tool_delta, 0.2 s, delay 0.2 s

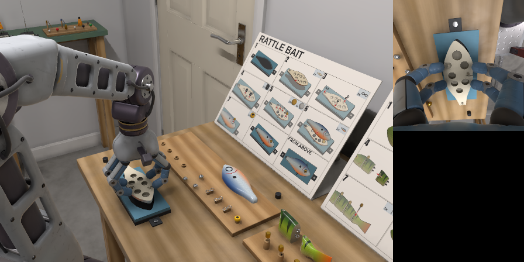R -128 552 699, 1 100 0, -90 1 -44, 46, tips 18 -31 133, 18 30 130, -18 30 130, -18 -30 131. Camera 589, 0 50 86, 100 0 0

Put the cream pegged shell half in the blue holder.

R500501505499500499485t500502499i500496500m500494498r500507498
